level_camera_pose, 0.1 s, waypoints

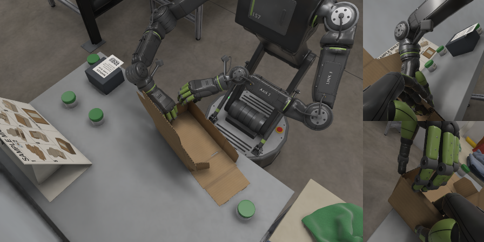R -76 989 647, 5 100 -2, 80 -5 -60, 1, tips 21 50 122, 19 68 125, 4 64 124, -12 60 121, -27 63 109. L 6 935 682, -45 89 -6, 88 45 11, 47, tips 15 -15 125, 21 -78 125, 4 -78 126, -12 -79 122, -28 -81 109. Base. Camera 1801, -2 85 53, 100 2 0
R481747412505600498580495440001t500500500i500500500m500500500r500500500l500500500 L501734420455589494588545511047t500500500i500500500m500500500r500500500l500500500 B500500500

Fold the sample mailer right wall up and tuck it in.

R481747412505600499579495439000t503531479i501476491m500493496r499498499l500501500 L502736419456590495589544510047i499501500m500501500
